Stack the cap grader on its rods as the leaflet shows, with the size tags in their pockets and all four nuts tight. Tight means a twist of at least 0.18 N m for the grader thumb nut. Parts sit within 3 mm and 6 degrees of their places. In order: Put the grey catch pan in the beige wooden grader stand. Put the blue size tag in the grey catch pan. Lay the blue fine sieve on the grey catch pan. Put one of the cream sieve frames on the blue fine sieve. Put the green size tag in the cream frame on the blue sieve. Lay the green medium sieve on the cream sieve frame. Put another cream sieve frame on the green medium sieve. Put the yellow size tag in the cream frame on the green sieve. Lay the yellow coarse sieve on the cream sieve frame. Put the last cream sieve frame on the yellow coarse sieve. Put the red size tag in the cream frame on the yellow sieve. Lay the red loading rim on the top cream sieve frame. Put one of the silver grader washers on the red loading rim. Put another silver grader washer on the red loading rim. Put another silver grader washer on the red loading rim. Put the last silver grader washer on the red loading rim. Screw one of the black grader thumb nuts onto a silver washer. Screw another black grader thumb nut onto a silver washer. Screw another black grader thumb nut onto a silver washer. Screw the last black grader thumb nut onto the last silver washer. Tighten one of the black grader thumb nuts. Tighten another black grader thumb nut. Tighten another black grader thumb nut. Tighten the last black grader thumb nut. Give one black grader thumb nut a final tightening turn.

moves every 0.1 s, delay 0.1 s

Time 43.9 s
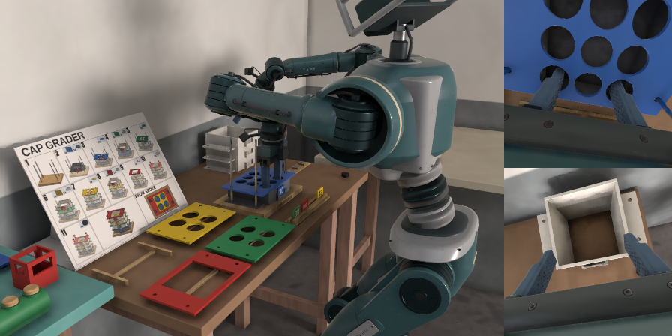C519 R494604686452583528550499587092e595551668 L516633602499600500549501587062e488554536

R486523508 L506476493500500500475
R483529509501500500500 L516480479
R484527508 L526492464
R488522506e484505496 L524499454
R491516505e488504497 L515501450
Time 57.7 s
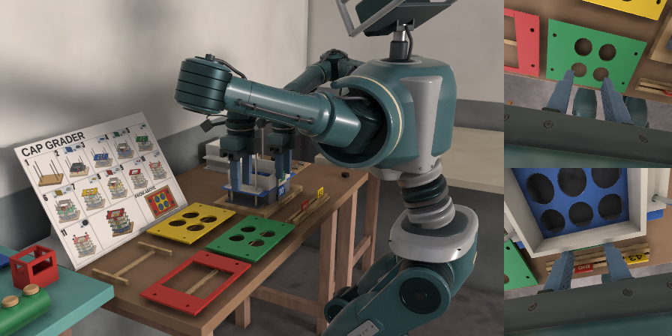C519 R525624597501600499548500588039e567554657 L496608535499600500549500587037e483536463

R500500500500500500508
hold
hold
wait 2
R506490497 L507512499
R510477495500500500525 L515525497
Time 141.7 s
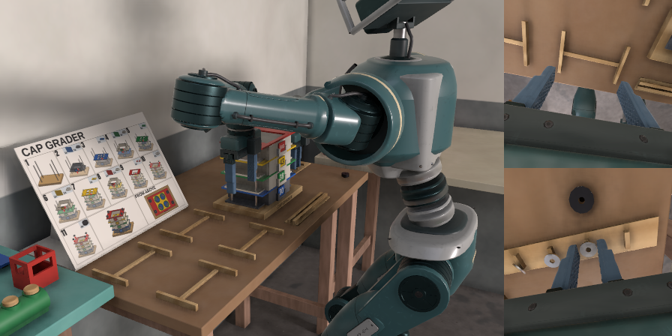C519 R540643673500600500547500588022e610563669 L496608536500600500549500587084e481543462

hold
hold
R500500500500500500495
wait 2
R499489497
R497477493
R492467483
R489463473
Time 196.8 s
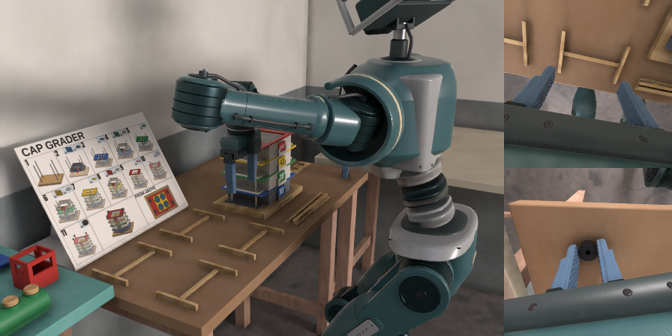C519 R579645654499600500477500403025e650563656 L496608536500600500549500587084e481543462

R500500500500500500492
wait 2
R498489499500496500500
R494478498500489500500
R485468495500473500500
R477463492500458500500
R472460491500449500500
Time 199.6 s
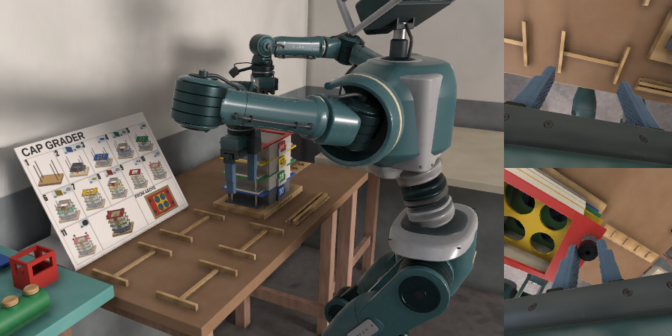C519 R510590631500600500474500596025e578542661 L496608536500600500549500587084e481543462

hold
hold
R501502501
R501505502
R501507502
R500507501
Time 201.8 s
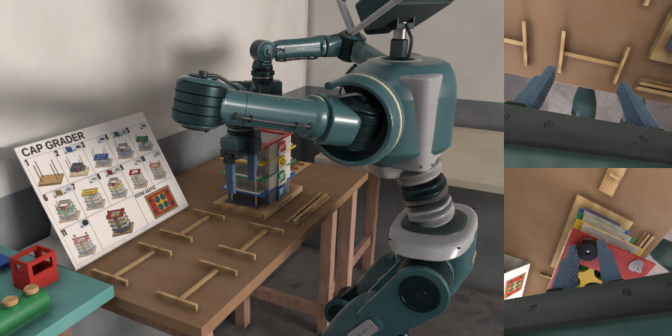C519 R511594631500600499600500506025e579539661 L496608536500600500549500587084e481543462

R501501501500558500500
R501501501500558500500e501492498
R501501501500558499500
R501501501500558499500
R501501501500558500500
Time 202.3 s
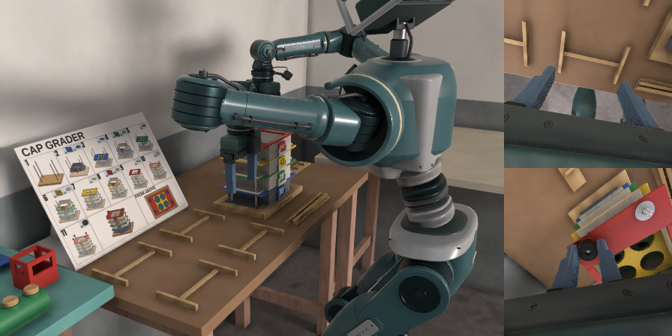C519 R510594631499600500556500417025e580535660 L496608536500600500549500587084e481543462

R501501500500557500500e500492497
R501501500500557499500
R501501500500558499500
R501501500500558499500e500491496
R501501500500558500500
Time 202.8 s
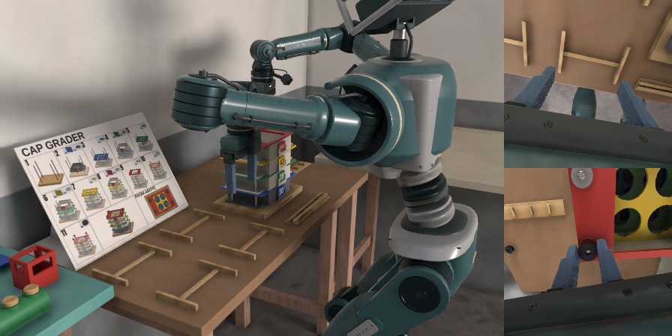C519 R510594631499600500456500410025e580532659 L496608536500600500549500587084e481543462

R501501500500558500500
R501501500500558499500
R501501500500557499500e499490495
R501501500500557500500
R500501500500558500500
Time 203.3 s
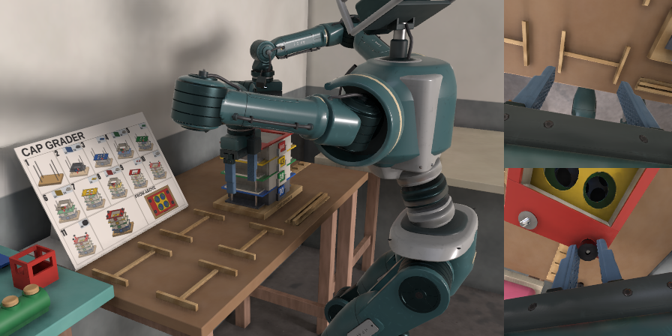C519 R510594631500600501400500492025e580527657 L496608536500600500549500587084e481543462

R500501500500558500500e499489494
R500501500500554500514
R500501500500534500509
R500500500499513500500
hold
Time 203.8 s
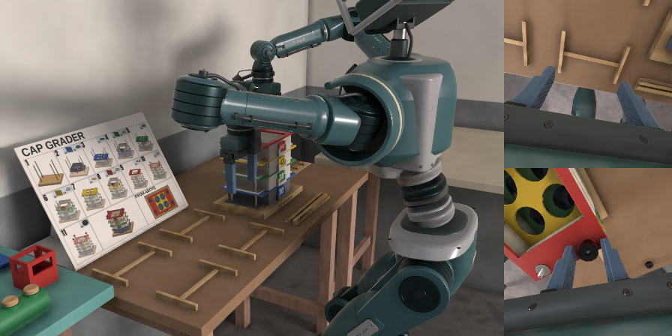C519 R510595632500600501433500574034e580522654 L496608536500600500549500587084e481543462

R500500500500500500500
R500500500
hold
hold
R500487502500498500500
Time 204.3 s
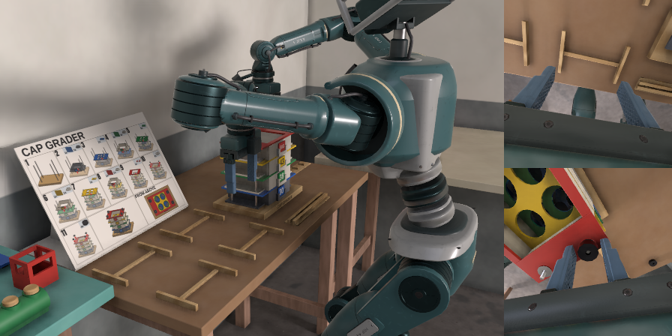C519 R510595632500600500435500576034e580522654 L496608536500600500549500587084e481543462

R501475508500495500505
R505472523500486500500
R508477538500476500500
R510487549500471500497
R511496553500470500500
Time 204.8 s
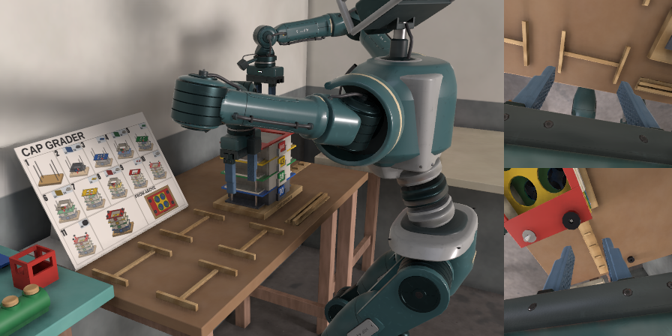C519 R513583646500600500415500552039e587523657 L496608536500600500549500587084e481543462

R511505554500469500500e514514511
R510511553500467500500
R509521548501466500500
R508531544501466500500
R507540537501467500500
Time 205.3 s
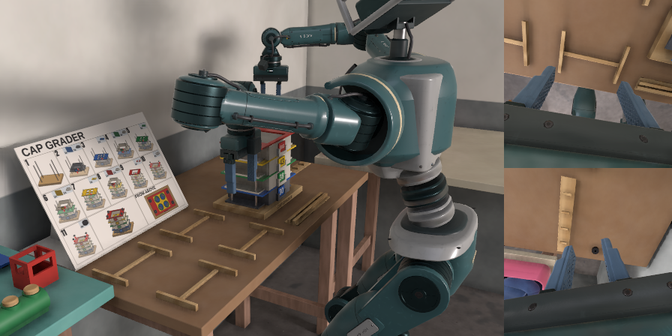C519 R517590670500600500400500502036e592530662 L496608536500600500549500587084e481543462

R506545532500468500500
R505548529500469500500
R505548528501470501500
R505548527501470501500
R506548528500470501500e492521502
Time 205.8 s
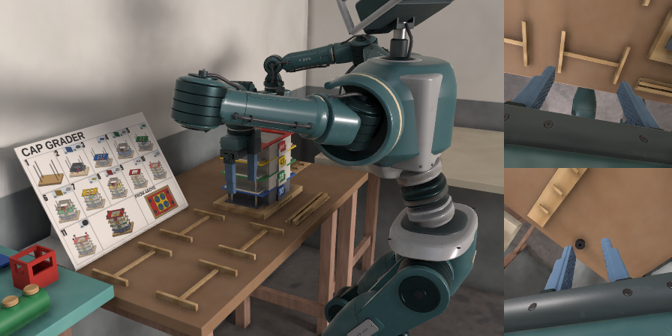C519 R520614686500600500414500449036e592543666 L496608536500600500549500587084e481543462

R505549527500470500500
R504546526501471500500
R503538520501476501500
R503527514500483501500
R501514507500491500500
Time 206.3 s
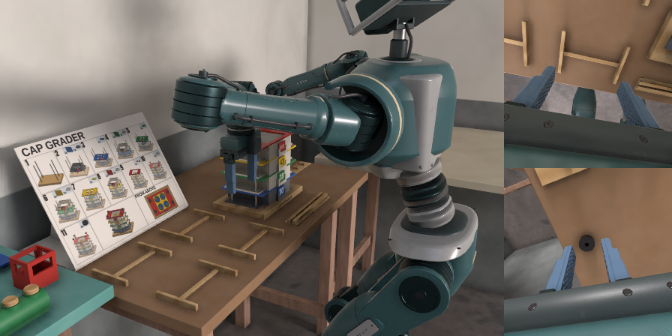C519 R523636698500600500448500415036e586555666 L496608536500600500549500587084e481543462

hold
hold
hold
R497506501
R495512501
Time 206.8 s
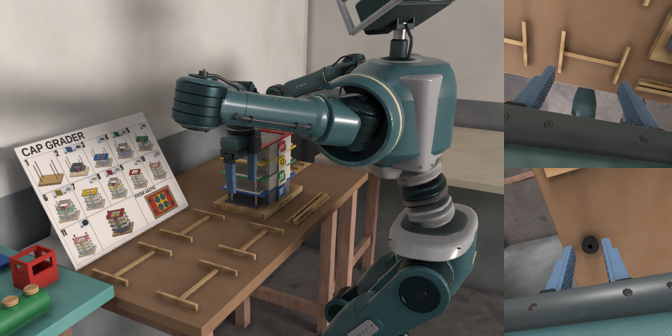C519 R522639700500600500452500412036e584558665 L496608536500600500549500587084e481543462

R496514500
R499512499
R500509499
R499506500
R499503500500499501500
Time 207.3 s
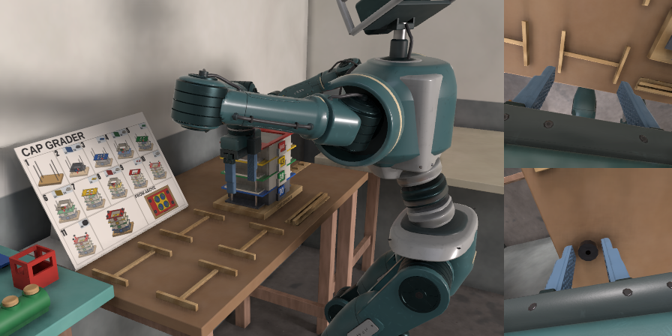C519 R522645699500600500452500412036e582562665 L496608536500600500549500587084e481543462

hold
hold
R500500500500500500483
hold
hold
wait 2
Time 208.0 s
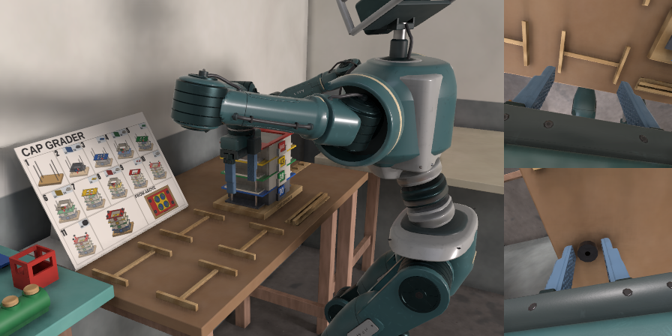C519 R521645699499600500453500412035e582562665 L496608536500600500549500587084e481543462

hold
hold
R500500500500500500492
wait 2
R500489498500496500500
R500478494500490500500
R501469485500474500500
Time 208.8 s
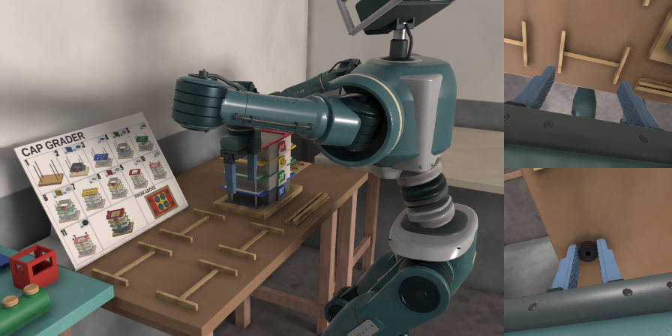C519 R521643699499600500456500410025e584559665 L496608536500600500549500587084e481543462

R502466476500458500500
R502464472500449500500
R503463471500447499500e518480502
R502463471500447499500e514482501
R502462471499447500500e514483500
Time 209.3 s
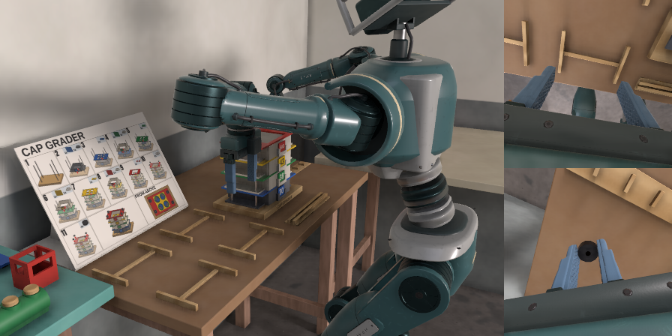C519 R523626687499600500525501403025e592551667 L496608536500600500549500587084e481543462

R502462471499448500500
R502463470500447499500
R502464470500447499500
R502466470499447499500
R502468469499447500500e504488498
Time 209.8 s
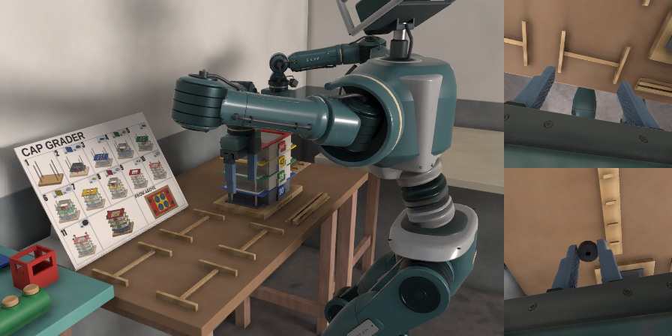C519 R524605670500600500597500474025e599543667 L496608536500600500549500587084e481543462

R503472467500447500500
R503477464500447500500
R503482461500447499500
R503485458499447499500
R503488456499448500500e493492497
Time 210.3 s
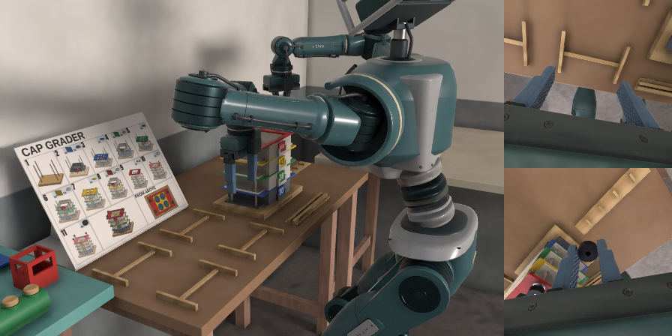C519 R526593654500600500582500557025e600540666 L496608536500600500549500587084e481543462

R503492454500448500500
R504494453500447500500
R504496454500448499500
R504498458499452499500e484496496
R502504469499465500500e487496496
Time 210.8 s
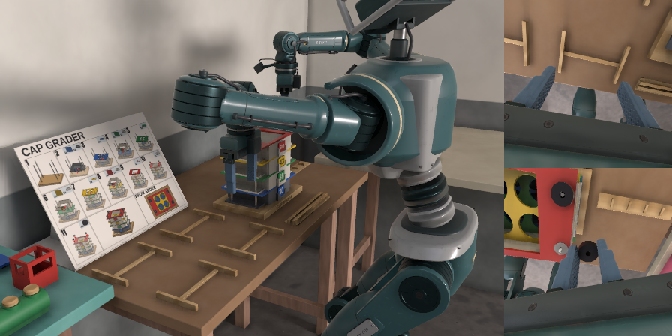C519 R528588631500600501501499600025e594537665 L496608536500600500549500587084e481543462

R501508482499480500500
R500507493500491500500
R500503498
hold
hold
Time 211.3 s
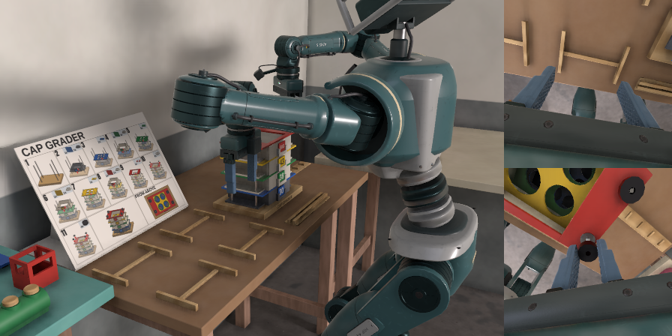C519 R528591622501600500465500594025e590536664 L496608536500600500549500587084e481543462

R499503501
R498506501
R498507500
R499507500
R500505500
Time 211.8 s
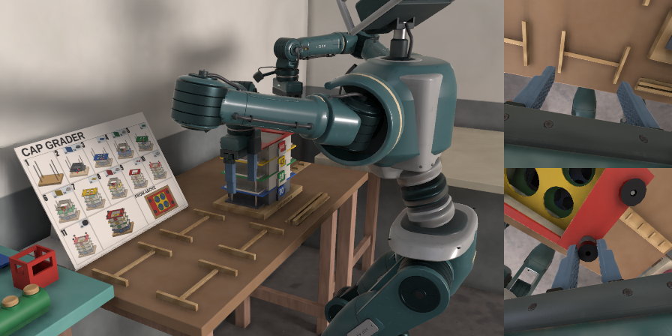C519 R528592622501600500465500594025e589537664 L496608536500600500549500587084e481543462

R500502500
hold
hold
R500502499
R500504499500504500500
R500503500500523500500
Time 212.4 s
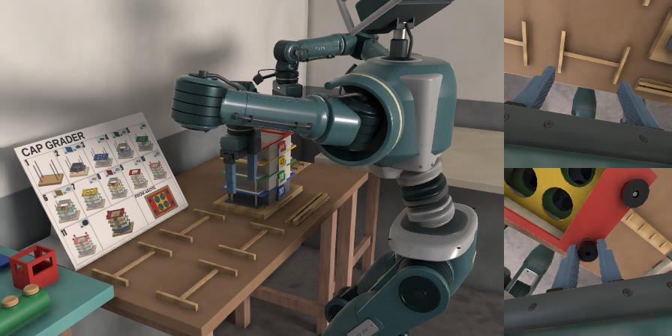C519 R527594622500600500465500594025e589538664 L496608536500600500549500587084e481543462

R500501500499544500500
R500501500499555500500e501494498
R500501500500557500500
R500501500500557500500
R500501500500556500500e502493498
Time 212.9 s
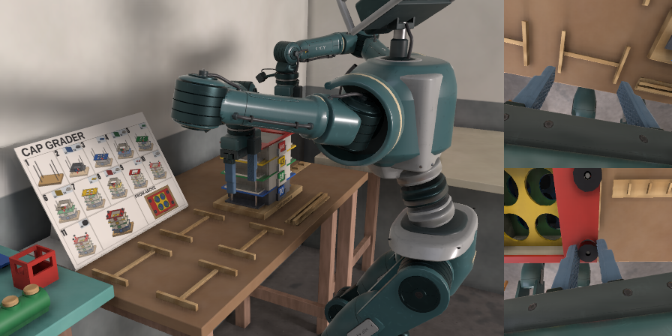C519 R528595622501600500546500589025e590536663 L496608536500600500549500587084e481543462

R500501500500556500500
R500501500500557500500
R500501500500557500500e501492498
R500501500500557500500
R500501500500557500500
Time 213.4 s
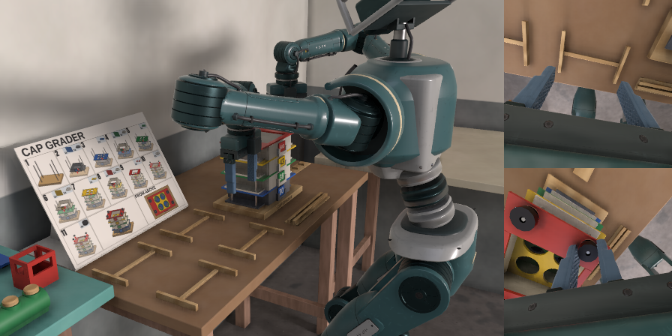C519 R528595621500600499599500517025e590533662 L496608536500600500549500587084e481543462

R500501500500557500500e502491497
R500501500500557500500
R500501500500557500500
R500501500500557500500e501491496
R500501499500556500500
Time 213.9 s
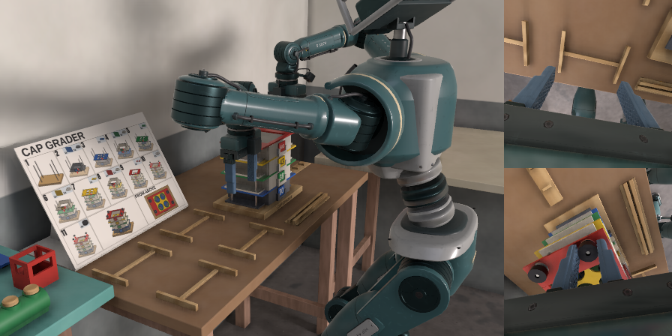C519 R528595621500600500566500425025e591529661 L496608536500600500549500587084e481543462

R500501499500556500500
R500501499500557500500e500490495
R500501499500557500500
R500501499500557500500
R500501500500557500500e499488493
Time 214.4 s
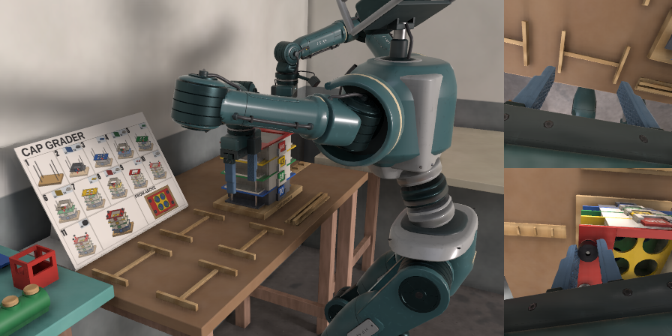C519 R527595621499600500470500405025e591523658 L496608536500600500549500587084e481543462

R500501500500557500500e499492495
R500501500500557500500e499498499
R499501500500557500500
R499501500500556500500e499502501
R499501500500557500500
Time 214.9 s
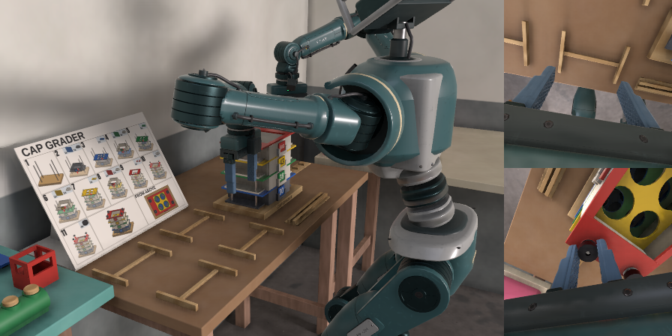C519 R527595621500600501403500477025e591520657 L496608536500600500549500587084e481543462

R500501500499557500500
R500501500499553500514
R500501500500534500509
hold
R499500499500502500500
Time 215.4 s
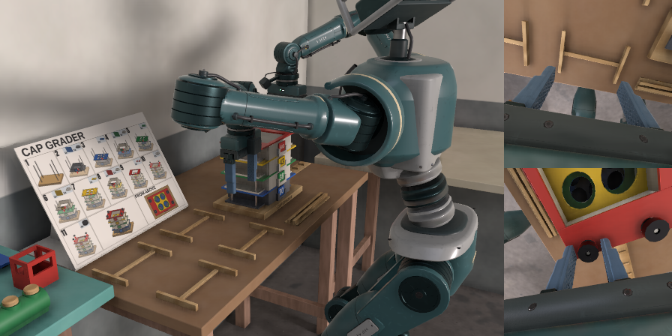C519 R527595622500600500421500562034e591518655 L496608536500600500549500587084e481543462

hold
R500500500
hold
hold
hold
R500500500500477500500 L498494508500479500475
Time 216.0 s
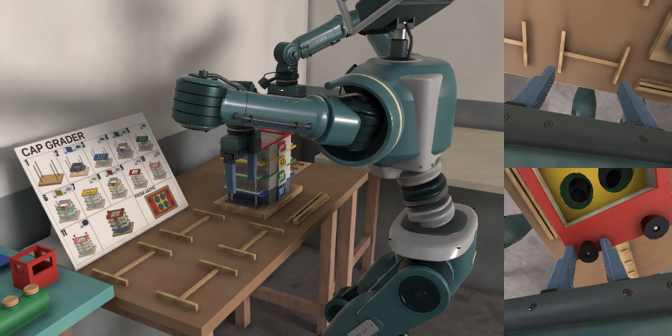C519 R527595622500600500423500563034e591518655 L496608536500600500549500587084e481543462

R500500500500454500500e500508505 L497488516500457500460
R500500501500444500500 L497484520500447500460
R499500500500444500500 L497484520500446501463e498484520
R500500500500444500500 L497484520500446500500e499483519
R500500500500443500500 L497484521500446500500e500482520
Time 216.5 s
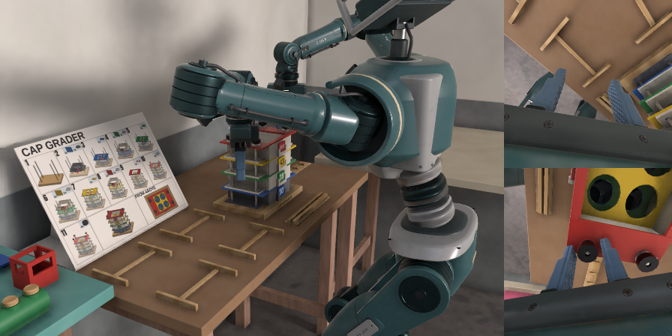C519 R527595621500600500400500496034e590522658 L494603542499600499483501598053e480538469

R501500500500443500500 L497484521500445500500e501483520
R500500500500444500500 L497485521500445500500e502483519
R500500500500444500500 L496486521501446500500e503485518
R500500500500443501500 L496487521501446500500e504484519
R500500500500443500500 L497488521500445500500e505484520
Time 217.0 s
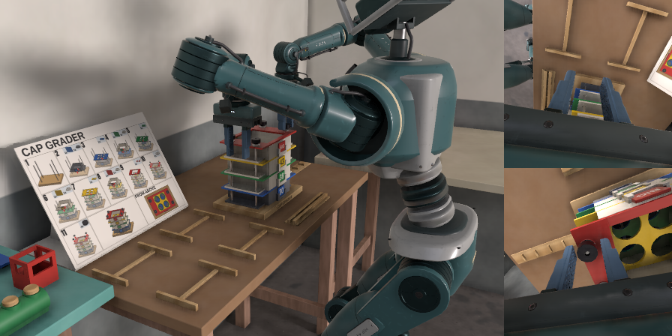C519 R527595621500600500451500413034e590527660 L493594553500600499408501540034e481529480

R500500500500444500500 L497490522500445500500e506484522
R500500501500444500500 L497492523500446500500e507484522
R501500500500444500500 L497493523500446500500
R500500500500443500500e499506502 L497495524500446501500
R500500500500443500500 L496497524500446501500
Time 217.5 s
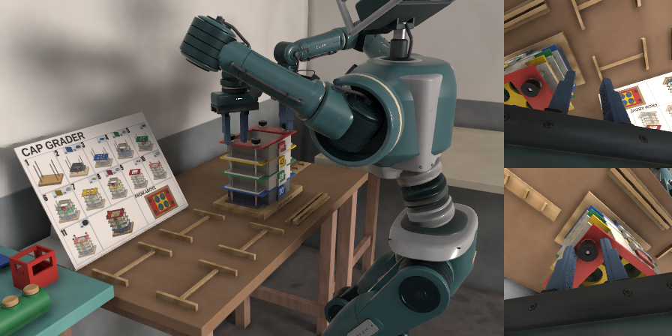C519 R528595621500600500557500418034e590532662 L492589565501600500422501438034e485519494

R500500500500444500500 L496498525500446500500
R500500500500444500500 L496499525501445500500
R500500500500444500500e500505502 L496500525500445500500e513489527
R500500500500443500500 L496500526500446500500
R500500500500443500500 L496500526500446500500
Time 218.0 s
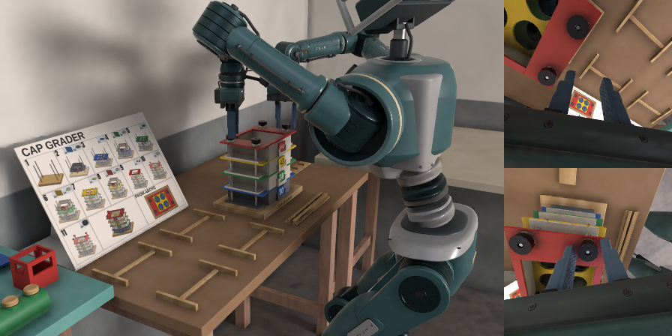C519 R528595621500600500600500506034e590536663 L491588579501600500509500400034e490514508

R500500501500443500500e500506502 L496501525501447500500
R500500500500444500500 L496505522500453501500
R500500500500444500500 L497509518500463501500
R500500500500443499500e498505501 L499514511500478500500
R500500500500443500500 L499515503
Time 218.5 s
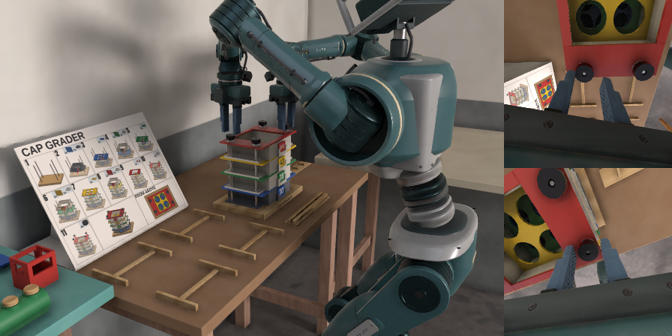C519 R528595621500600500555500583034e589539664 L489590591500600500576501435034e495513519

R500500499500444500500 L499510499
R500500500500448500500e499505501
R500500500500466500500
R500500500
hold
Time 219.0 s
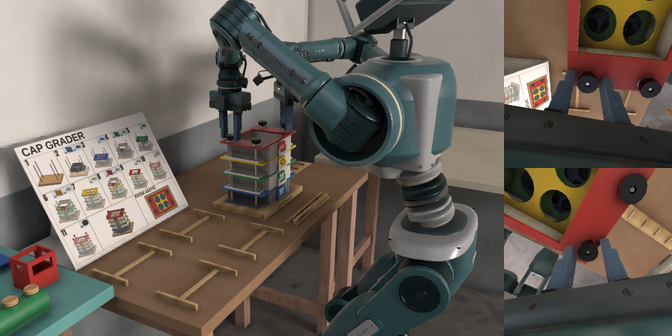C519 R528595622500600500470500595034e589541665 L488594591500600500580500441034e495514521

R500500500500500500500
hold
hold
R500500500500500500484
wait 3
R500500500500504500500
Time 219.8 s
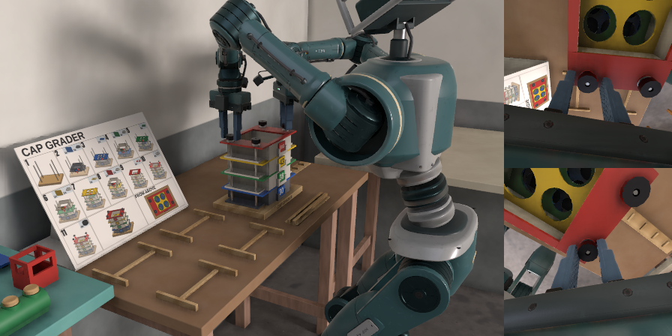C519 R528595622500600500467500595025e589542665 L488594591500600501580500440034e495514520

R500500500500523500500
R500500500500543500490e501495499
R500500500500554500500
R500500500500556500500
R500500500500556500500e501492498
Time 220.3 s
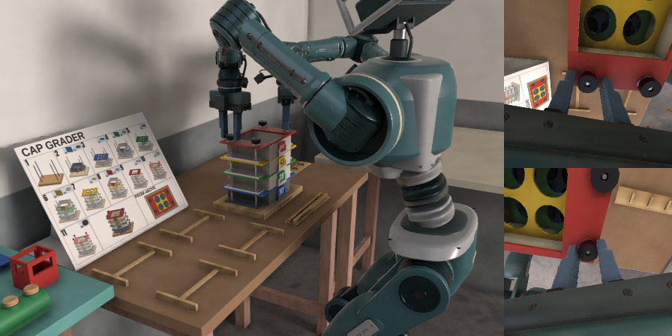C519 R528595622500600500518500598025e589540665 L488594591500600501580500440034e495514520

R500500500500557500500
R500500500500557500500
R500500500500556500500e501493498
R500500500500556500500
R500500500500557500500
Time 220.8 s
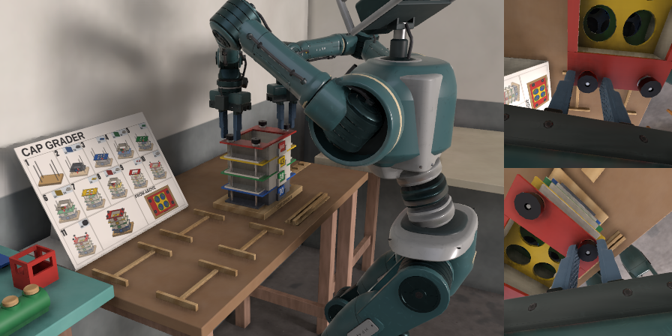C519 R528595621500600500593500536025e590537664 L488594591500600501580500440034e495515520

R500500500500557500500e501493498
R500500500500556500500
R500500500499556500500
R500500500499557500500e502492498 L500500500500500500483
R500500500500557500500
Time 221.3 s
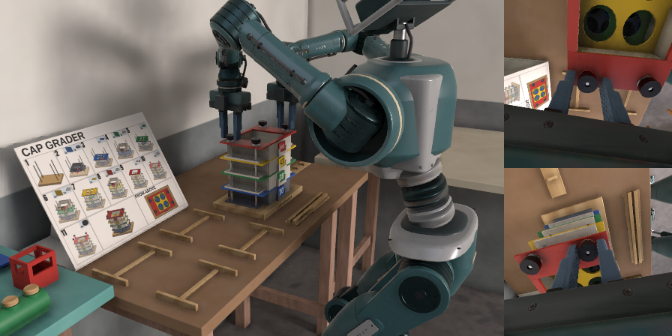C519 R528595621499600500580500440025e590534663 L488594591500600501580500440034e495515520

R500500500500556500500 L500500500500503500500
R500500500500556500500e501492497 L501501500500522500500
R500500500500557500500 L501501500500544500500
R500500500500557500500 L501501500500555500500
R500500500500556500500e501490496 L501501500500557500490
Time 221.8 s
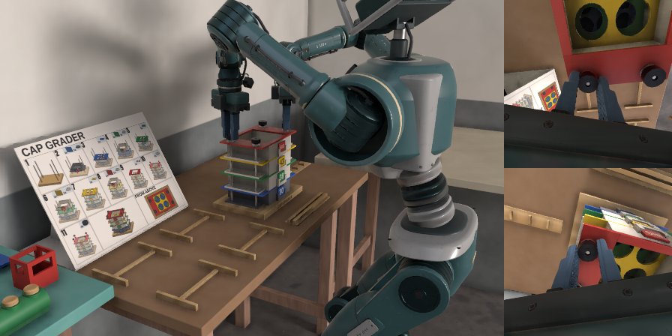C519 R527595621499600500490500401025e591529661 L488594591500600501558501419024e493516520

R500500500500556500500 L501501500500558500500
R500500500500557500500 L500501500500558500500
R500500500499557500500e500490495 L500501500499557500500e492512498
R500499500499556500500 L500501500499557500500
R500499500500556500500 L500501500500557500500
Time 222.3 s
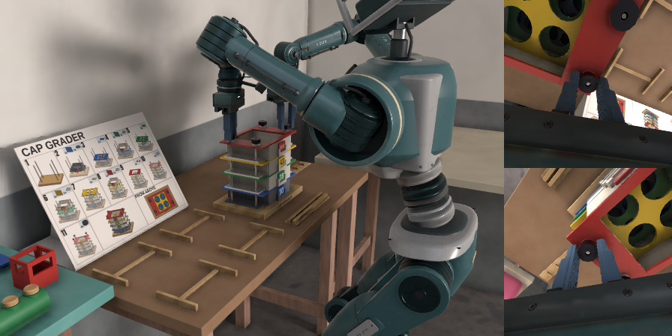C519 R527595621500600501410500457025e591524659 L488594590500600500460500408024e488523517

R500499500500556500500 L500501500500557500500
R500499500500557500500e501487493 L500501500500558500500
R500499500500553500500 L500501500500554500500
R500499500500534500500 L500501500500534500500
R500499500500513500500 L500501500500513500500
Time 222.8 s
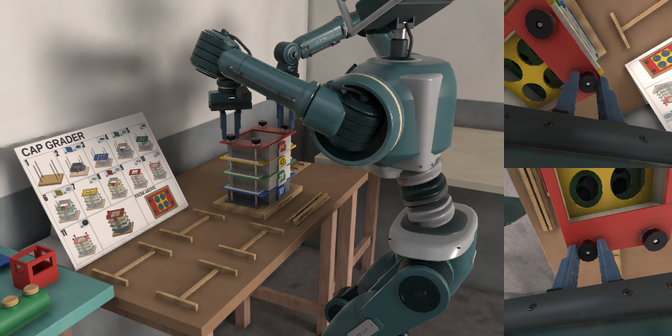C519 R527595622500600500415500552025e591519656 L487594590500600500401500486024e484530516

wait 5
R501498500
hold
hold
R501498500500500500515 L500501500500523500500e500501501
R501498500500496500509 L500501500499546500500
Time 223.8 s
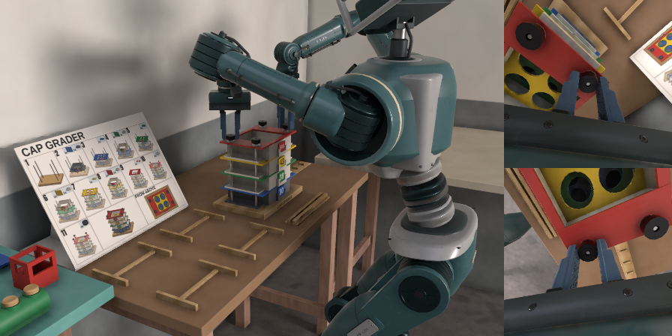C519 R527595622500600500421500562025e591518656 L487594590500600500400500500024e484530516

R500498500500477500500 L500501500499556500500
R500501500500456500500 L500501500500557500500
R500501500500445500500e500510506 L500501500500557499500
R500501500500442500500 L500501500500557500500
R500500500500442500500 L500501500500557500500
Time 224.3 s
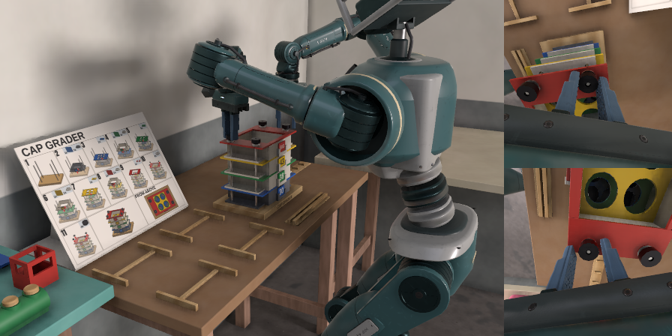C519 R527594622500600500400500504034e591521657 L487594591500600499447500585024e482535516

R500500500500442500500 L500501500500558500500e498506500
R500500500500442500500 L500500500500558500500
R500500500500443500500e499507503 L500500500500557500500
R499500500500442500500 L500500500500557500500
R500500500500442500500 L500500500500557500500
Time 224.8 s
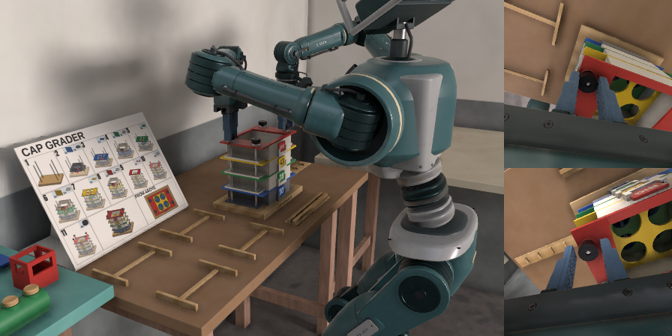C519 R527594621500600500447500416034e591527660 L487594592499600500546500589024e481539516

R500500500500442500500 L500501500500557500500
R501500500500443501500e501507503 L500501500500553500515
R500501500500442501500 L500501500500534500510
R500501500500442500500 L500501500499510500500
R500500500500442500500e499507502 L499500500500479500500
